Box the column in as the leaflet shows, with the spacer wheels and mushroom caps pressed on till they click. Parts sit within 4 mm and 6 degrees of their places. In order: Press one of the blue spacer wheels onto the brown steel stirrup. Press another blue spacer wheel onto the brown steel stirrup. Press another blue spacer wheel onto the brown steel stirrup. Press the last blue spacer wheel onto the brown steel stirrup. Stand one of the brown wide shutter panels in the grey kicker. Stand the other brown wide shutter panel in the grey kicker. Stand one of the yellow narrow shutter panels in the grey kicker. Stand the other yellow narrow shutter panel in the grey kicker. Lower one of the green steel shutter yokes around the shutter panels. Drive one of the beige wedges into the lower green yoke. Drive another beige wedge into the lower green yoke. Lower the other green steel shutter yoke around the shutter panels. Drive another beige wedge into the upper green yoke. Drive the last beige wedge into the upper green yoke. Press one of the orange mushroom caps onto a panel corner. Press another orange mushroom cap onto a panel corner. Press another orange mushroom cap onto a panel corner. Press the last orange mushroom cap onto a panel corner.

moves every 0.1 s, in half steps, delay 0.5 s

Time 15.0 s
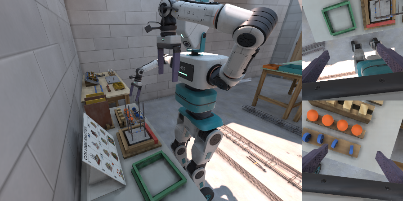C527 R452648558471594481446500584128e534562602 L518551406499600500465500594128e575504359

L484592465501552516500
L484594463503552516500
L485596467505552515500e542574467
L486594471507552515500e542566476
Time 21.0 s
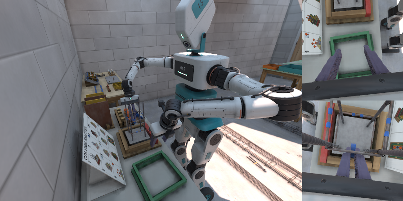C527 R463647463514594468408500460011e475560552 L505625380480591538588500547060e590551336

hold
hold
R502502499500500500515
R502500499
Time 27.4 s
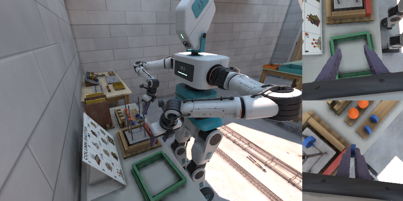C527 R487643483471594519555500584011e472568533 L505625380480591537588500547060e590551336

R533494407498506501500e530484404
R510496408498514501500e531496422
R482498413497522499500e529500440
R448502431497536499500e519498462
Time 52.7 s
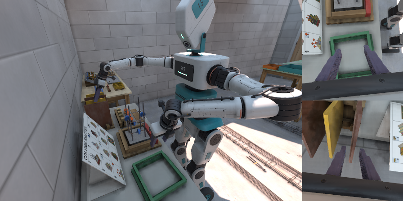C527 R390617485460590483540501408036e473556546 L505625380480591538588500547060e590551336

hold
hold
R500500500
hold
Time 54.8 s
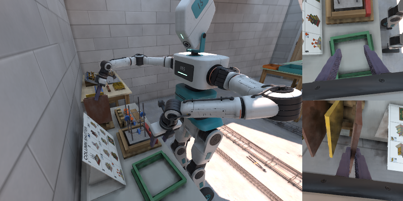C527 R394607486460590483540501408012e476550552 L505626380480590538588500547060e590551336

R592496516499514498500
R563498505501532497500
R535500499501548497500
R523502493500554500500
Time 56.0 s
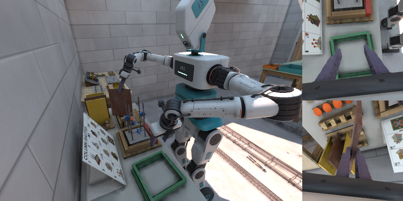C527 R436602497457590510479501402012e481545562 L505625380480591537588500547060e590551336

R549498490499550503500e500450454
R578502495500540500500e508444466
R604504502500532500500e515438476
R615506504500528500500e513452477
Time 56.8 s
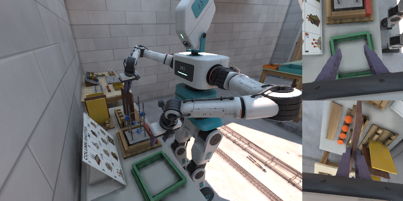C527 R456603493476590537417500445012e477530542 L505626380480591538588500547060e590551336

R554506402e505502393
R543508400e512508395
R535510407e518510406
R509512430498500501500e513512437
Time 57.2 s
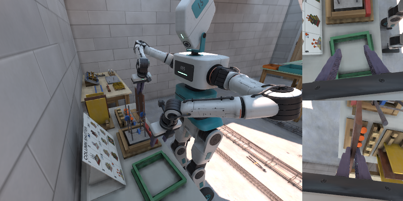C527 R479605488482590541408500460012e477526529 L505625380480591537588500547060e590551336

R486512458e505514469
R484508482e499508492
Re500502500
R499498498
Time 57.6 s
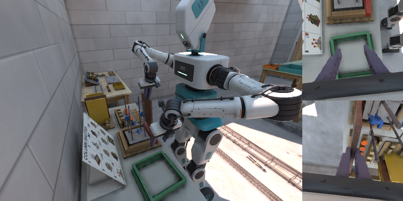C527 R490607468483589541408501460012e479527505 L505625380480591537588500547060e590551336

hold
hold
hold
R499506496
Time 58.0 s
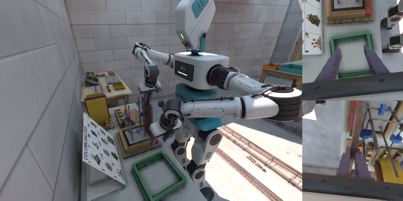C527 R489609460483590541408500461012e480529501 L505625380480591537588500547060e590551336

R496514495
R494516496499500498500
R495516497
R497520499
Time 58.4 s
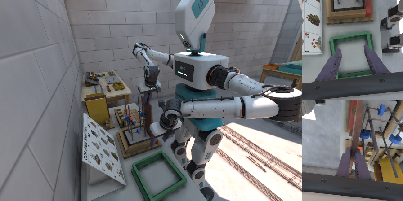C527 R489609460483590540408500461012e480529501 L505625380480590538588500547060e590551336

R499524498
R499530498
R497536499
R498530501
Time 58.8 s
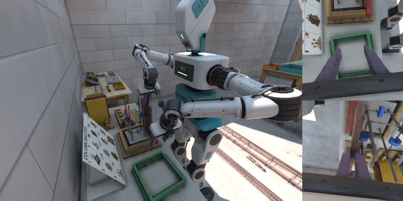C527 R488613459483590540408501461012e479531501 L505625380480591538588500547060e590551336

R500520500
R500510500
hold
hold
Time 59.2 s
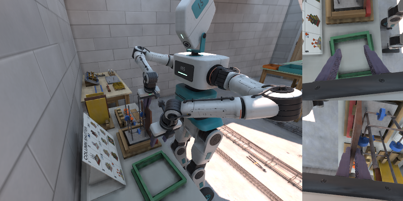C527 R487620458483590540408501460012e478535499 L505625380480591538588500547060e590551336

R500498500
hold
hold
hold
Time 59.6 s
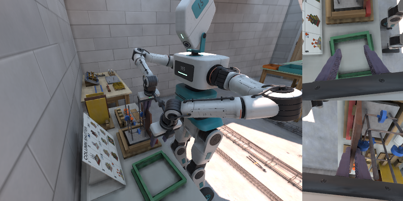C527 R487623458483590540408501461012e478537499 L505625380480590538588500547060e590551336

R500500500500500500515
R500500500500500500512
hold
hold
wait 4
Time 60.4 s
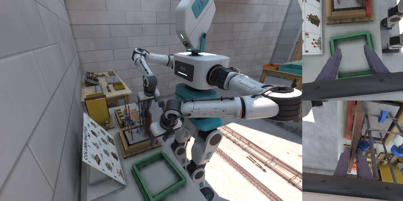C527 R487623458483590540408501460026e478537499 L505625380480590538588500547060e590551336

hold
hold
hold
hold
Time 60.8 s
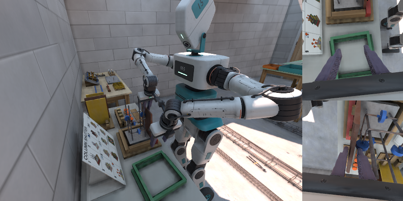C527 R487623458483590540408501460024e478537499 L505625380480590538588500547060e590551336

hold
hold
R500466500
R502430499500502500500
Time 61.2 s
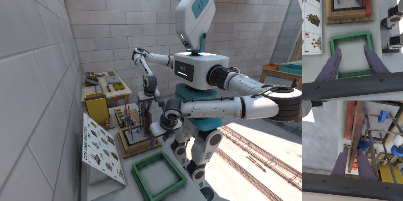C527 R487623458483590540408501461024e478537499 L505625380480590538588500547060e590551336

R503402503495510497500
R499390509490520495500e504446551
R465404522483532493500e496456579
R427430534477540493500
R400460543475542495500
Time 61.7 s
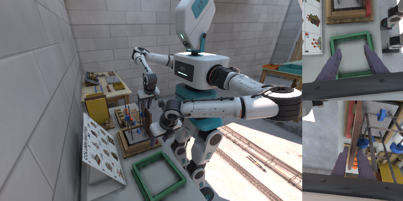C527 R487615458484590540408500461024e479533500 L505625380480590538588500547060e590551336

R392482548474542498500
R389490547475542500500
R388490545475544502512e501516580
R385496548475544506500e505516572
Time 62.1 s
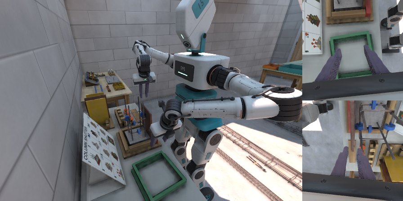C527 R480594463495595530402501482024e478525517 L505625380480590538588500547060e590551336

R381504554475542508500e507522567
R382514558476542510500
R385520559477542512500
R387524560477542514500
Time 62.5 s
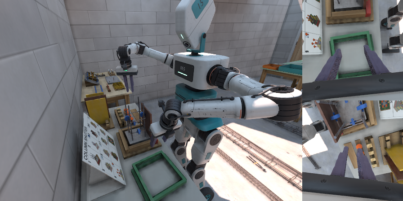C527 R456591474503599510401502516024e477529538 L505625380480590538588500547060e590551336

R388526564478542518500
R386526565479544520500e511522539
R384522563479544520500
R383516561482542521500
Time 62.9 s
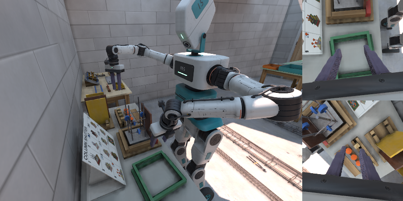C527 R430594487497600491412502547036e478535551 L505625380480590538588500547060e590551336

R383518561485542524500
R387526558487542525500
R397536553489540523500e496522495
R432546535492524515500
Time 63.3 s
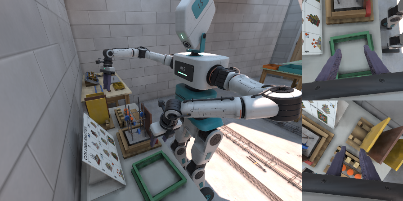C527 R405599502479596479432501573036e480541559 L505625380480590538588500547060e590551336

R469548514
R490532501
R497510497501500502500
hold
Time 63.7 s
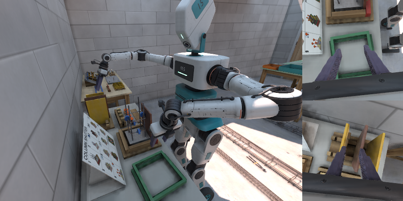C527 R381605516458588479458501591036e479547559 L505625380480590537588500547060e590551336

hold
hold
hold
R499500498
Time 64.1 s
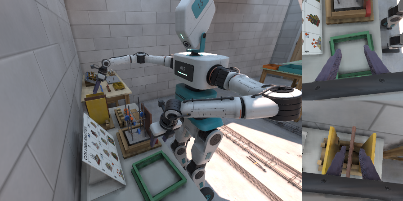C527 R377612518454587480461501592036e478550558 L505625380480591538588500547060e590551336

hold
R501500497
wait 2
R497518499
R497538497
R497544497503498501500
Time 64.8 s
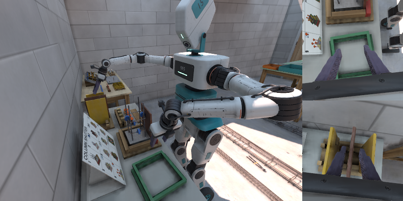C527 R377612518454587480461500592036e478550558 L505625380480591538588500547060e590551336

R497538497
R497532497
R497524499500500500464
R500514500
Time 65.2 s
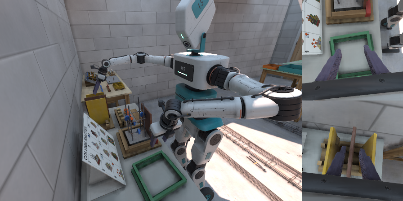C527 R377615517454587480461500592036e477552557 L505625380480590538588500547060e590551336

hold
hold
hold
hold
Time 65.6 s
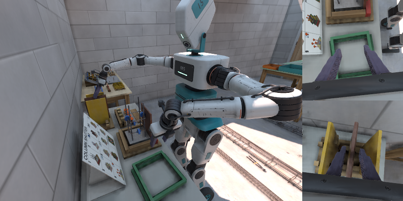C527 R376623517454587481460499592036e477555556 L505625380480591538588500547060e590551336

R502486499
R502470499
R501448497
R504432499e507468508
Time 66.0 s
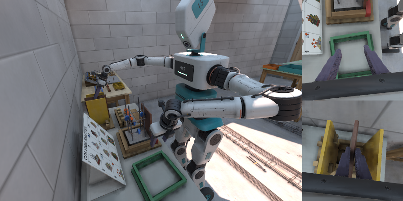C527 R376624517454587481460499592012e477556556 L505625380480590538588500547060e590551336

R519418506e518460528
R541416516498500501500e529462551
R573446531e548478581
R598480543e564496599
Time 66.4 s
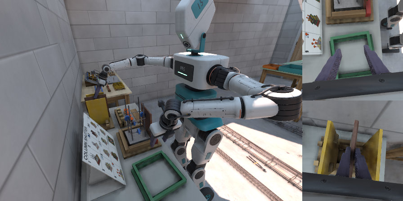C527 R377620517454587481460499592012e477553557 L505625380480591538588500547060e590551336

R607494551e577510601
R605492550497500499500e577518586
R606494535
R604498514499494498500
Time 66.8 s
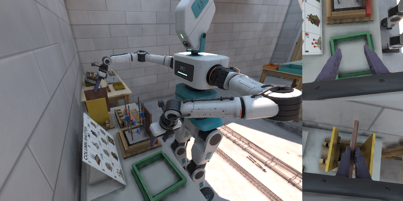C527 R383604519454587481460499592012e484546567 L505626380480590538588500547060e590551336

R582498488499474498500
R560498464499454498500
R542498448499444498500
R534498443500444500500
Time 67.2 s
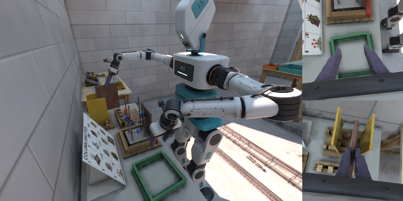C527 R406602530453586481461499592012e501550587 L505625380480590538588500547060e590551336

R529498442500444500500
R529498442500444500500
R525500441498444501500
R523500442499444503500e465486471
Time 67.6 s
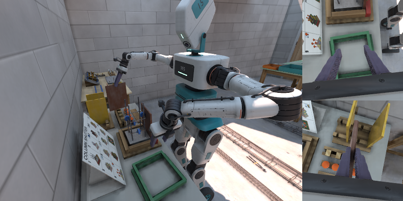C527 R423602525460587470440500580012e507552592 L505625380480590538588500547060e590551336

R518500439501444502500e458478461
R512502433501446502500
R505506414501446502500
R501508401501444502500
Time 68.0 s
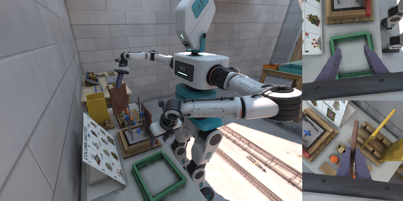C527 R429602512478587456411501547012e502551588 L505625380480591537588500547060e590551336

R497506396501444502500
R499506395501450502500
R512508395499466503500e456498403
R524510393499482503500e473496423
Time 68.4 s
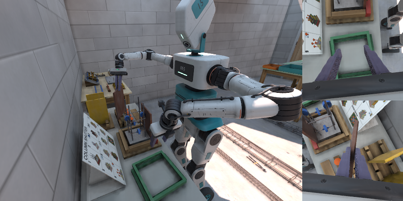C527 R432603498498587450400501505012e490547576 L505625380480591537588500547060e590551336

R536506398e482494439
R545502399e486494446
R549502406e491494453
R551506418e493498458
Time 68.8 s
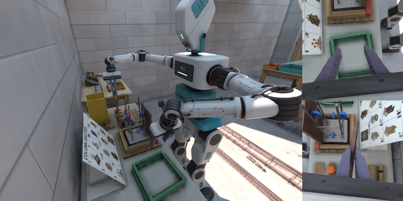C527 R432605474518587454406501465012e476547552 L505625380480591537588500547060e590551336

R548508453e496500482
R541508484e502494506
R521504501
hold
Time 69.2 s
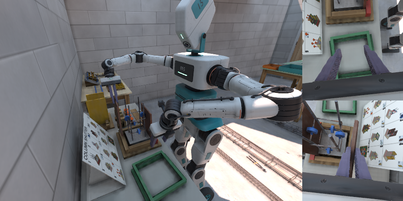C527 R440607451519587455408500461012e473546540 L505625380480591537588500547060e590551336

hold
hold
R504506499499498498500
R505514496
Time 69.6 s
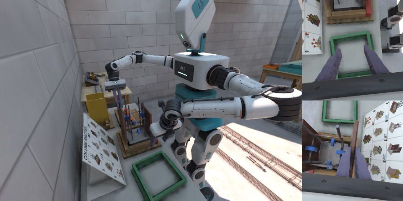C527 R449609441519587454408500461012e473545538 L505626380480591538588500547060e590551336

R504516494
R504516492
R503518495
R502524499
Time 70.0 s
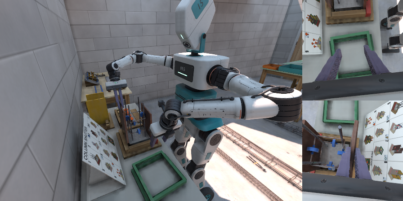C527 R449609441519587454408500461012e472546538 L505625380480590538588500547060e590551336

R503530501
R503540501
R501532502
R501522502497498499500
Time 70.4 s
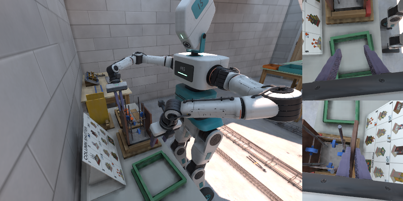C527 R450613440520587454408500460012e472548537 L505625380480591538588500547060e590551336

R500510500
R500504500
hold
hold
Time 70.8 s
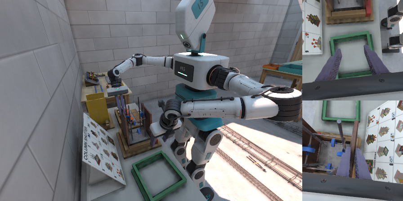C527 R451621440520587454408500460012e472552537 L505626380480591538588500547060e590551336

R500506500500500500514
R499504498500500500512
R501504497
R501502497e499494496
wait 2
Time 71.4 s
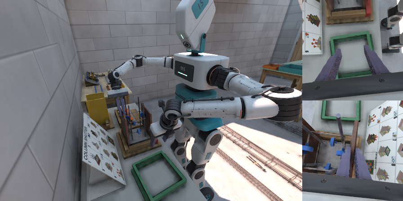C527 R451622440521586454408500460012e472553537 L505625380480590538588500547060e590551336

R500502500
hold
hold
hold
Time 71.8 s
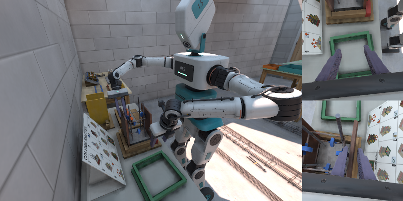C527 R451622440521586454408500460024e471552536 L505625380480590538588500547060e590550336

R502468499
R496436499502502499500
R470430512503514501500
R445444531503528501512e507466521
R420468558504546501500e511472541
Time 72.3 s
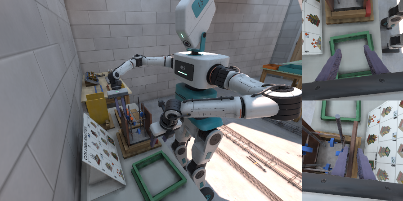C527 R451623440521586454408500460024e471552536 L505625380480591538588500547060e590550336

R405488577504558501500e516480554
R405498584504562501500e517480551
R407498581506564500500
R406494579506564500500
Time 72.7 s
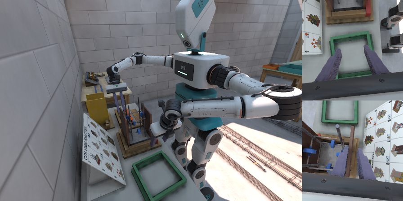C527 R446611442517587453406500467024e473545539 L505625380480590538588500547060e590550336

R407490581506564500500
R410492584506564498500e507482508
R411496588505564496500e504482499
R410498593505564496500
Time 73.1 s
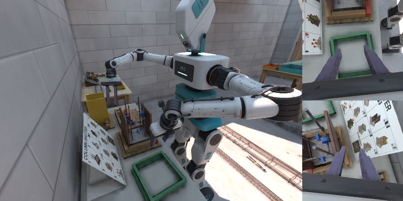C527 R427608459496588453401501511036e476541550 L505625380480590538588500547060e590551336

R413500594507564496500
R419510588505560496500
R429522574503552497500
R452534547504532499500e488516468
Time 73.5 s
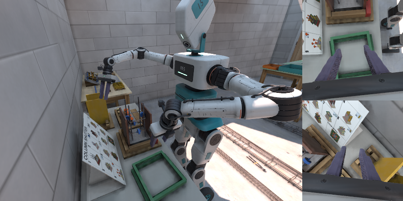C527 R407606478477590464418501557036e478538552 L505625380480590538588500547060e590551336

R475540521e491516480
R491526505
hold
hold
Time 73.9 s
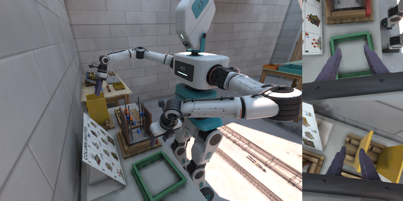C527 R389607498467592481452501588036e475540546 L505625380480591537588500547060e590551336

R501520496
R501540491
R501546491
R498538494
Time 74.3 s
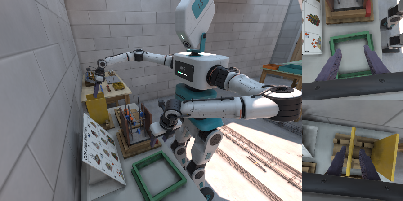C527 R384613502466593485461500592036e474543544 L505625380480591537588500547060e590551336

R499532496501498502500
R499526498500498500464
R500516500500500500500
R500506500
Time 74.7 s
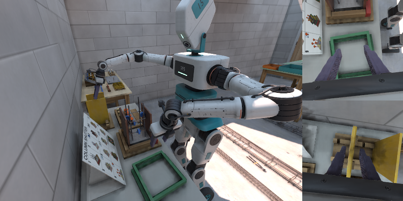C527 R384619501466593485461500592036e473546543 L505625380480591538588500547060e590551336

hold
hold
hold
R499484498
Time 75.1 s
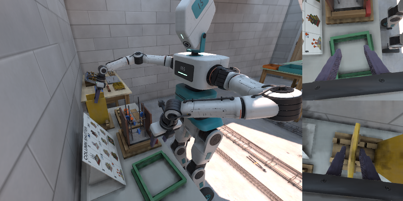C527 R384626500466593485460500592036e473549543 L505625380480591538588500547060e590551336

R499466498
R499444496e504470499
R503430501
R520416510
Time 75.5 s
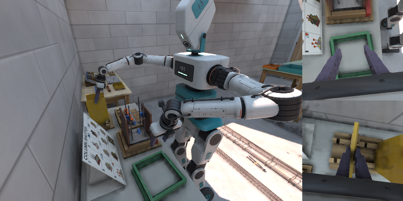C527 R384626501465593485460500592012e473549543 L505625380480591538588500547060e590551336

R542414524
R571444529e540456584
R595484528497498499500e544480595
R592500506499480498500e536506579
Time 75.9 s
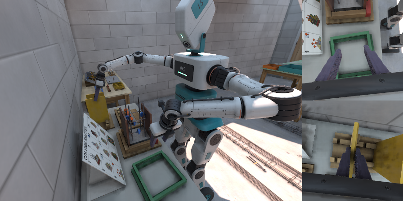C527 R384618500466593486460499592012e474543543 L505625380480591538588500547060e590551336

R572496481499462498500
R553494462499450498500
R541496453499442498500
R532502450500440500500
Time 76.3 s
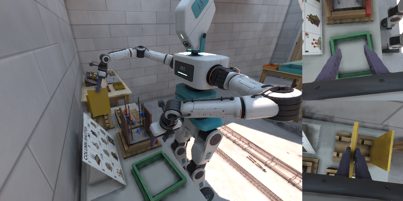C527 R396604505465592485460499592012e482535560 L505625380480590538588500547060e590551336

R527502447500442500500
R529502446500442500500e482504472
R530500444500442500500e483500468
R528500444501442502500
